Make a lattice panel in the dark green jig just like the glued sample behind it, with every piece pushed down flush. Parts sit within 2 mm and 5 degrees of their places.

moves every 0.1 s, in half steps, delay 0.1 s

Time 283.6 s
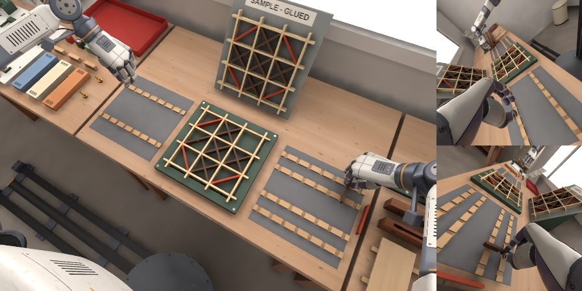C563 R578674306493600504420492560000t515538624i516554626m507543569r490540561l480538555e563612225 L420652381500600500414500550016t515469624i524438625m506438625r490460566l479461559e345608338

R428456527500488500500
R405476535500482500500
R393494540500478500500e494492526
R390498542498474500500e487492537
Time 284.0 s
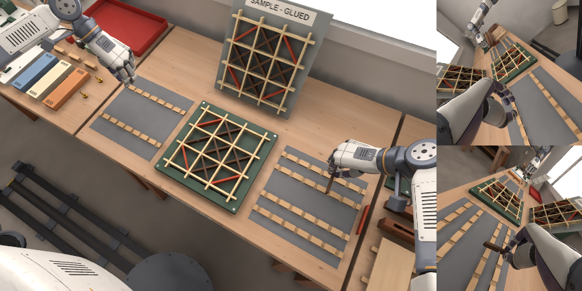C563 R562668313494600503414493551000t515538624i516554626m507543569r490540561l480538555e563609226 L420652381500600500413500550016t515469624i524438625m506438625r490460566l479461559e345608338

R391500540498474502500e484492547 Le500498498
R389500540500474502500e480494551
R391500540500476500500
R391500540500476500500
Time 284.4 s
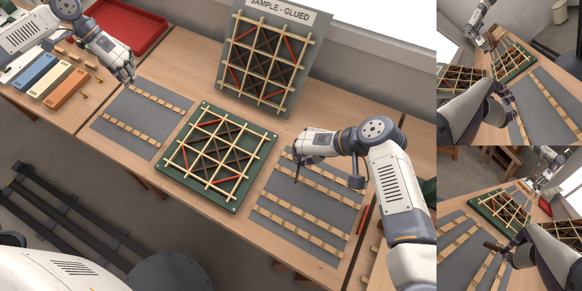C563 R540669321493600501407493535000t515538624i516554626m507543569r490540561l480538555e559608236 L420652381500600500414500550016t515469624i524438625m506438625r490460566l479461559e345609338

R393498540500476500500
R391500538500474500500e465502564
R391500540500474500500e456496571
R391500540500474500500e453500569
